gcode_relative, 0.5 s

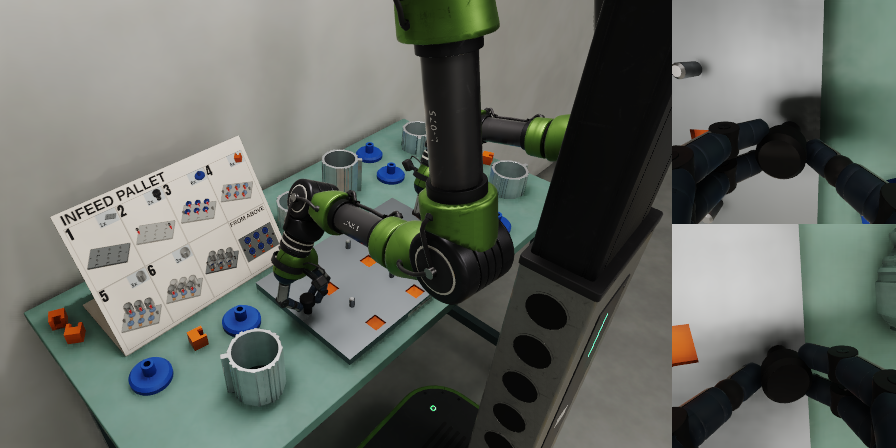R 282 -196 60, -1 -19 -98, -4 -98 19, 23, tips 0 -21 145, 12 18 147, -12 19 147. L 301 212 60, -4 -18 -98, 17 97 -19, 23, tips 0 21 145, 12 -18 146, -12 -19 146. Base. Camera -265 731 864, 53 -57 -62, -73 -68 0

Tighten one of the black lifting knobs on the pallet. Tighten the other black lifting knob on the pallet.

T1 G91 G1 X1.1 Y-0.5 Z-0.2 A0.5 B0.0 C-48.3 S7.7
T2 G91 G1 X1.5 Y-1.4 Z0.6 A0.4 B0.1 C-48.1 S7.8
